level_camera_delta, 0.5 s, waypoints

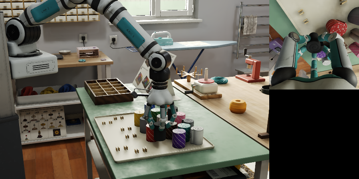R 91 487 1166, 0 100 0, 89 0 46, 45, tips 0 -30 147, 29 -9 146, 18 25 147, -18 25 146, -29 -9 146. Base. Camera 1396, 0 28 96, 100 1 0

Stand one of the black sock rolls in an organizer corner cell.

R476450594500485500485t500512495i485505493m490487493r509487493l516505493 B500500500
